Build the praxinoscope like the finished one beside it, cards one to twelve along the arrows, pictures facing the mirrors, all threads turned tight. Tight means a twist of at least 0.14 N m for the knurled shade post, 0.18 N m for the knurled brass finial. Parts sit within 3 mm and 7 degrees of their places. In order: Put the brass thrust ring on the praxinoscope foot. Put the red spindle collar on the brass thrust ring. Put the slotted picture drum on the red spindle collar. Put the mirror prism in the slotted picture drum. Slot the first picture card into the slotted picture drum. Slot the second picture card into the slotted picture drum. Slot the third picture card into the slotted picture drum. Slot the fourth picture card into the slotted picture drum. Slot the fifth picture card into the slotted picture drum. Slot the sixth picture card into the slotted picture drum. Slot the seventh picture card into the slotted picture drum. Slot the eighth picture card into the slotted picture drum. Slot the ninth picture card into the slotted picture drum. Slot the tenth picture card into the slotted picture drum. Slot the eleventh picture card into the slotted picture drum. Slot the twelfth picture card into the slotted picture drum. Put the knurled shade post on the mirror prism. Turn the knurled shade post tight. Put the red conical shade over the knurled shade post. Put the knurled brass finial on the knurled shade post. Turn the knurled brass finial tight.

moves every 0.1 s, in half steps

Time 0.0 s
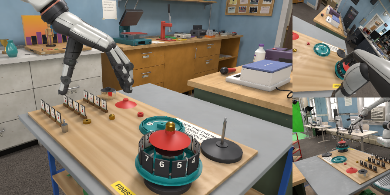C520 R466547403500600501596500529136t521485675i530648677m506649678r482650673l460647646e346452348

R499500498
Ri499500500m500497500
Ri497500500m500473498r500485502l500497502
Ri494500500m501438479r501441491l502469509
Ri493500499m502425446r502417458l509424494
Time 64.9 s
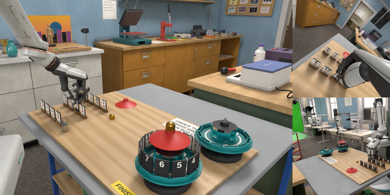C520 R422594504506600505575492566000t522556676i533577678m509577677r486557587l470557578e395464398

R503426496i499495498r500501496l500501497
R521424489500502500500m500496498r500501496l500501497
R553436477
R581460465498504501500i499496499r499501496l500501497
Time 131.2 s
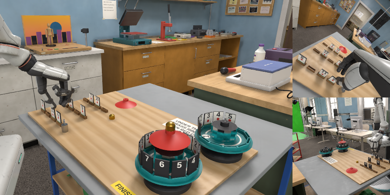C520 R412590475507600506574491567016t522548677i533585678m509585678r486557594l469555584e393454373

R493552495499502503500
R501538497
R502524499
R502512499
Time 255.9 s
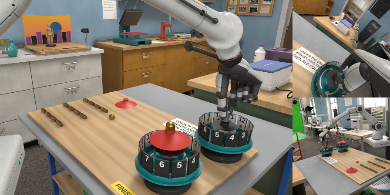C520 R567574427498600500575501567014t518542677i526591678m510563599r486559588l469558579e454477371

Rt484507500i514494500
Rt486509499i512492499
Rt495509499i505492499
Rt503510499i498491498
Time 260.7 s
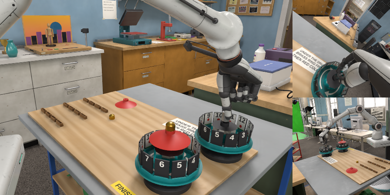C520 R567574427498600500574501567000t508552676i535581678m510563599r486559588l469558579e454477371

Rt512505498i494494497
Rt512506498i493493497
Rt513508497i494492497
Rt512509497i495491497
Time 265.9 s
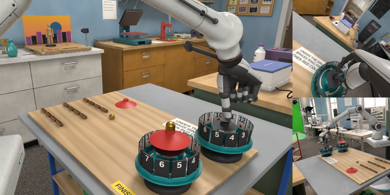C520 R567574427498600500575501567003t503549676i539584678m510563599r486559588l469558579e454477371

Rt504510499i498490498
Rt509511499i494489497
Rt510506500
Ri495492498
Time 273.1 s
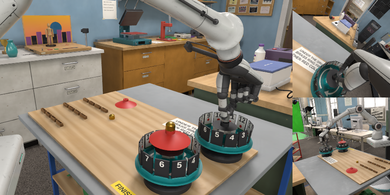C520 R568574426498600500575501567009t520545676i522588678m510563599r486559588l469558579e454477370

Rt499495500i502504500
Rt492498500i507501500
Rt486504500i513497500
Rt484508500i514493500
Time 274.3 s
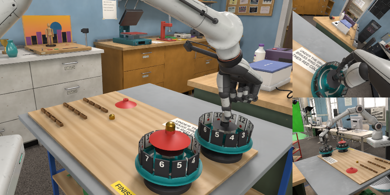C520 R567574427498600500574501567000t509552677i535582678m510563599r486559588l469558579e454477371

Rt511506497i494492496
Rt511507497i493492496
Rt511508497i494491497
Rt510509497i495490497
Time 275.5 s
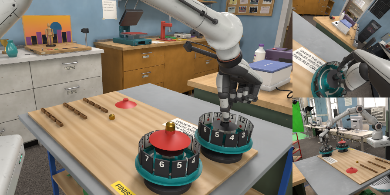C520 R567574427498600500575501567007t506546677i537587678m510563599r486559588l469558579e454477371

Rt494509499i505492499
Rt504510499i498491498
Rt509511499i494489497
Rt510506500i495492498
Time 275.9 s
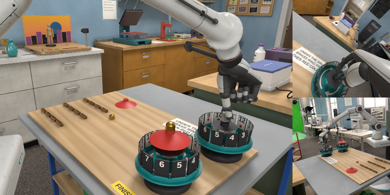C520 R567574427498600500575501567000t506555676i537580677m510563599r486559588l469558579e454477371

Ri496493498
Rt510505499i496493497
Rt510505499i494494497
Rt512505498i494494497
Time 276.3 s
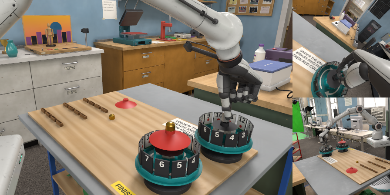C520 R567574427498600500574501567000t508551677i533582678m510563599r486559588l469558579e454477371

Rt512506498i493493497
Rt513507497i494492496
Rt512509497i494491497
Rt511510497i496490497
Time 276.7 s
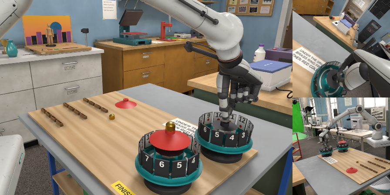C520 R568574427498600500575501567006t517547676i524586678m510563599r486559588l469558579e454477371

Rt505499500i497501500
Rt503496500i499503500
Rt502495500i500505500
Rt498497499i503503499
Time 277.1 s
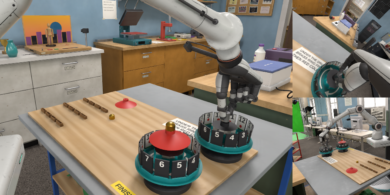C520 R567574427498600500575501567013t521543677i523590678m510563599r486559588l469558579e454477371

Rt491500500i509500500
Rt485505500i514496500
Rt485508500i514492500
Rt491509499i508492499
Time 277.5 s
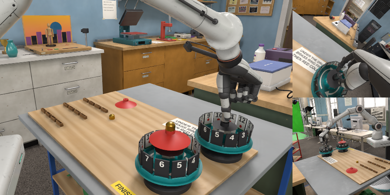C520 R567574427498600500575501567004t504548676i539584678m510563599r486559588l469558579e454477371

Rt500509500i500491499
Rt507510499i495490498
Rt509510499i494489497
Rt509506500i495492498
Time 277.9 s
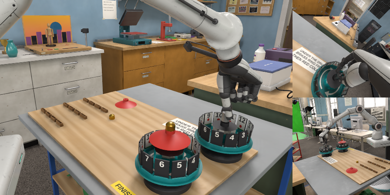C520 R567574427498600500575501567000t506555676i537580678m510563599r486559588l469558579e454477371

Rt509504499i495493497
Rt510505499i494493497
Rt511505498i494493496
Rt511506497i494493496
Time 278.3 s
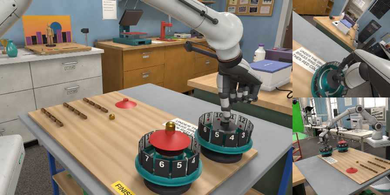C520 R567574427498600500574501567002t511550677i532584678m510563599r486559588l469558579e454477371

Rt512507497i494492496
Rt511508497i494491497
Rt510509497i495490497
Ri497490497
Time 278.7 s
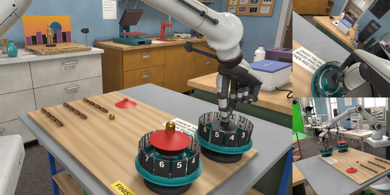C520 R567574427498600500575501567006t519547676i523586678m510563599r486559588l469558579e454477371

Rt503498500i498502500
Rt501495500i499505500
Rt499495500i501505500
Rt494498500i506502500
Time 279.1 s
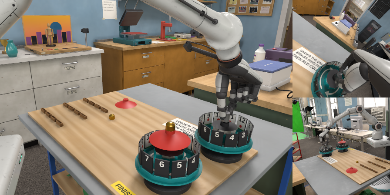C520 R567574427498600500575501567014t520542676i523590678m510563599r486559588l469558579e454477371

Rt487503500i512498500
Rt484508500i515493500
Rt488509500i511492500
Rt497509499i504492499
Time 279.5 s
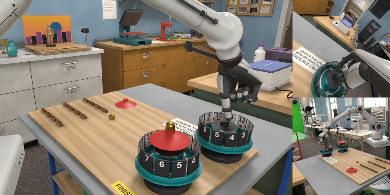C520 R567574427498600500575501567002t503550676i539583678m510563599r486559588l469558579e454477371

Rt505510499i497490498
Rt509511499i494489497
Rt509506500i495492498
Ri496493498
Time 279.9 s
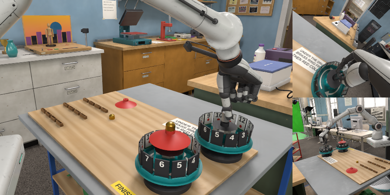C520 R567574427498600500575501567000t506554676i536580678m510563599r486559588l469558579e454477371

Rt509505499i495494497
Rt511504499i494494497
Rt512505498i493494497
Rt513506497i494493496
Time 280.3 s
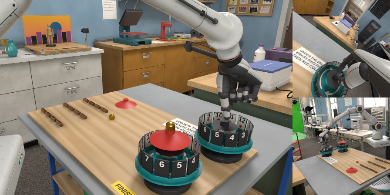C520 R567574427498600500574501567003t511549677i530584678m510563599r486559588l469558579e454477371

Rt513508497i494492496
Rt512509497i495491497
Ri496490497
Rt504499500i497501500
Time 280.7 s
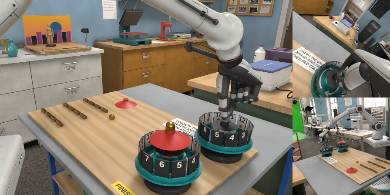C520 R568574426498600500575501567006t520547676i522586678m510563599r486559588l469558579e454477371

Rt502496500i499504500
Rt501495500i500505500
R497498499t497497500i504503500
Rt490501500i510499500
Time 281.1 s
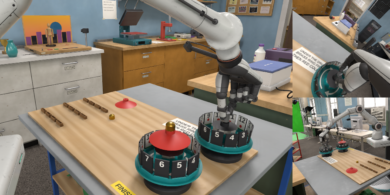C520 R567574427498600500575501567014t518542677i525591678m510563599r486559588l469558579e454477371

Rt485506500i515495500
Rt485509500i513492500
Rt493509499i507492499
Rt502509499i499491498
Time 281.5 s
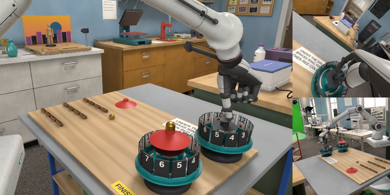C520 R567574427498600500575501567000t503552676i540582677m510563599r486559588l469558579e454477371

Rt508510499i494489498
Rt509509499i494489497
Rt509505500i495492498
Rt509504499i495493497
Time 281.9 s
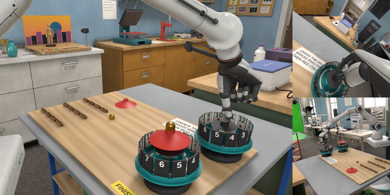C520 R567574427498600500574501567000t507553676i536581678m510563599r486559588l469558579e454477371

Rt510504499i494493497
Rt511505498i494493496
Rt511506497i494492496
Rt511507497i494492496
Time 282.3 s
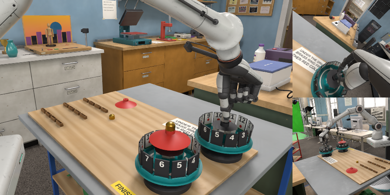C520 R568574427498600500575501567004t514549676i529585678m510563599r486559588l469558579e454477371

Rt510508497i494491496
Rt509510497i495490497
Rt508510497
Rt502497500i499502500
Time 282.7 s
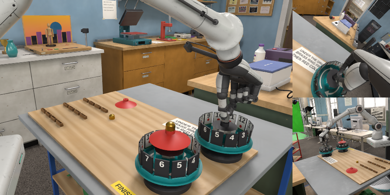C520 R567574427498600500575501567007t521546676i522586678m510563599r486559588l469558579e454477371

Rt501495500i500505500
Rt498495500i502505500
Rt492498500i507502500
Rt486504500i513497500
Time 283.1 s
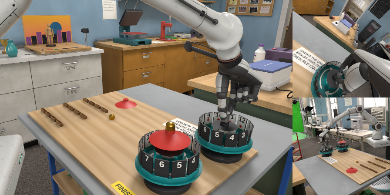C520 R567574427498600500575501567014t516542676i527590678m510563599r486559588l469558579e454477371

Rt484508500i514492500
Rt490509500i510491500
Rt498509499i502491499
Rt506511499i496490498
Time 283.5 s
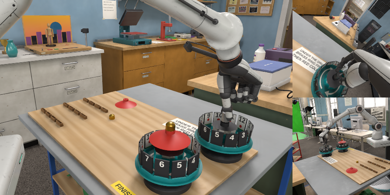C520 R567574427498600500575501567000t504553676i539580678m510563599r486559588l469558579e454477371

Rt509511499i494489497
Rt509505500i495492498
Ri496493497
Rt510504499i495494497
